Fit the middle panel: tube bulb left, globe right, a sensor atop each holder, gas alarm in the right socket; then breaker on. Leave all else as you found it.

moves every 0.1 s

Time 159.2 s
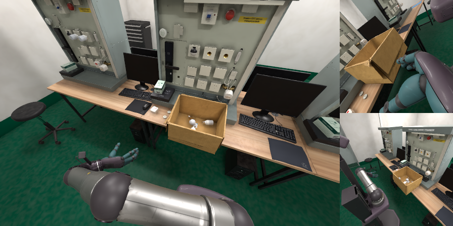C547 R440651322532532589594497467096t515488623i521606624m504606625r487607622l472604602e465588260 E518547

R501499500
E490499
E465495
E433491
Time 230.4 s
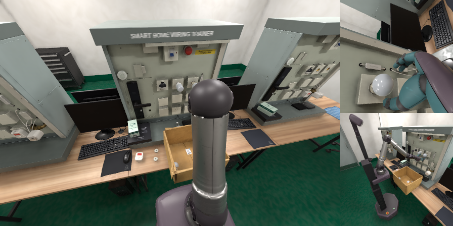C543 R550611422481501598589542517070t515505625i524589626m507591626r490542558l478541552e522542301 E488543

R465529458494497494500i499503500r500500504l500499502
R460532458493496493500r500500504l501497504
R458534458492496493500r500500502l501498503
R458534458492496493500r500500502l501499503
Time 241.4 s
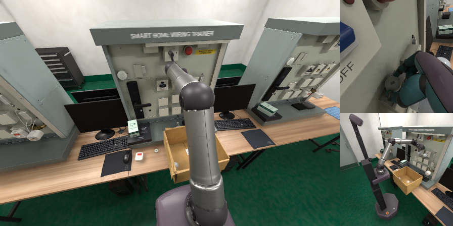C543 R516595450475566571595501532018t516522624i515567626m506544565r490542558l479541553e519551316 E488543

hold
hold
R501500499
R501500498501500499500
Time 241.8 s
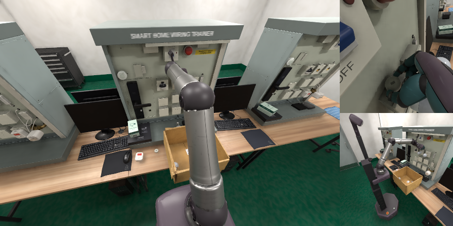C543 R516595450475566571595501532018t515522624i515567626m506544566r490542559l479541553e519551316 E488543

R502502498
R501503498
R502504498
R501504498
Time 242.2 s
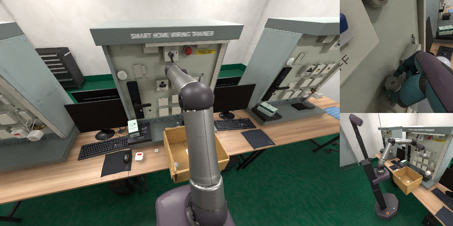C543 R516596450476565572595500532018t515522624i515567626m506544566r490542559l479541553e518551316 E488543

R501503499
R501502499
R501502499
Rm500500501r500500501l500500501
R501499499t500508499i501492498r499500500
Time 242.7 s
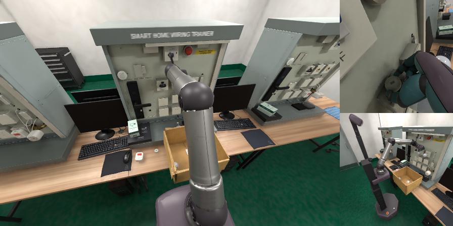C543 R516597450476565572595499532018t516522624i516567626m506544566r490542559l479541553e518551316 E488543

Rt500509499m500500499r500501499l500500499
Rm500501498r500501498
Rr500501498
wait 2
Rt500507499i501493499m500500499
Rt500502500i500497500
R501499499t500499500i500501500m500500501
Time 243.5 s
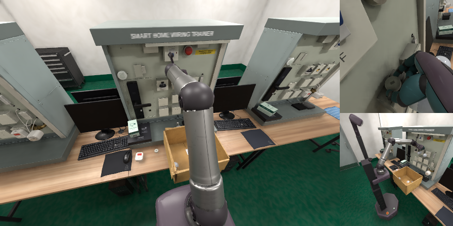C543 R516597450476565572595500532019t516522625i516567626m506545564r490543557l478541552e518551316 E488543

R501498499t500497500i500503500m500500501
R501497499t500495500i500505500
R502494496t500492500i500510500m500499504r500498503l500500502
R504491491t500496500i500508500m500499506r500498504l501497503
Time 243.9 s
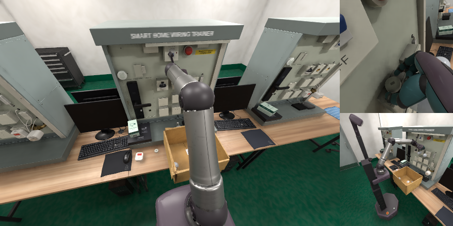C543 R516596449476566572595500532026t516517625i515573626m506545566r490542558l478541552e518551315 E488543

R507489481m500500506r500499503l501498505
R511488471m500500505r500498504
R515490459t499501500m500500504l500500503
R518494450r500499503l500500503
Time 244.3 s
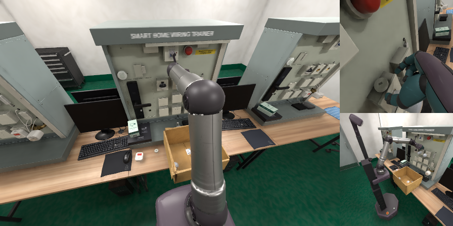C543 R520592438476565572595499532030t515516625i516578626m506544573r490539563l479539558e520545307 E488543

R516500446r500500502l500500502
R510507446
R499518451499501500500r500501501
R488529455r500501501
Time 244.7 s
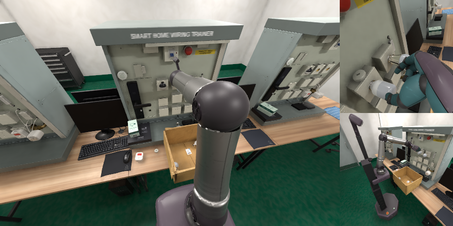C543 R522596420476565572595500532030t515516625i516578626m506544574r490540565l479539559e523538291 E488543

R477539459498501500500
R470545462499502500500t500499500r500500501
R467548463499502500500
R465550463499502500500
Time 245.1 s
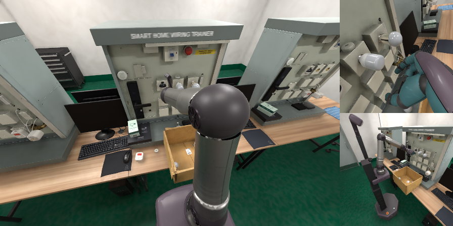C543 R511612407478566572595500530030t515515625i516578626m506544574r490540566l479539559e520537287 E488543

R465550463499502500500
R465549463499502500500i499501500e478506508
R466549463499502499500
R466549463499502499500
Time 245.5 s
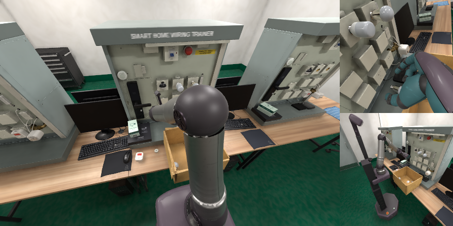C543 R498630394480567571596499527031t515515625i515579626m506544574r490540566l479539559e513539289 E488543

R466550463498502500500
R466550464t500499500
R466550464499502500500
R466549463499502500500
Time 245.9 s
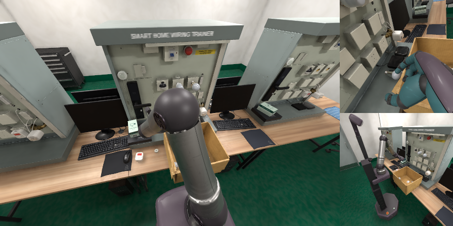C543 R485648382482568571597500525032t515515625i515579626m506544574r490540566l479539559e503544295 E488543

R465549463499502500500
R466549463499502500500
R467549464499502500500
R467550465
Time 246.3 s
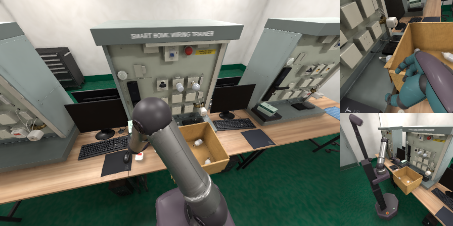C543 R473666369484569571597500523032t515514625i515579626m506544574r490540566l479539559e488553300 E488543

R472551469499501500500e456537506
R477552474498501500500
R486554482498502500500
R494556489
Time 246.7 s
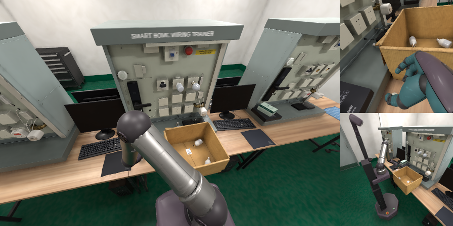C543 R465685361485570570598500521032t515514625i515579626m506544574r490540566l479539559e474567303 E488543

R503559497499501500500
R509560504
R513558509500501500500
R513554512
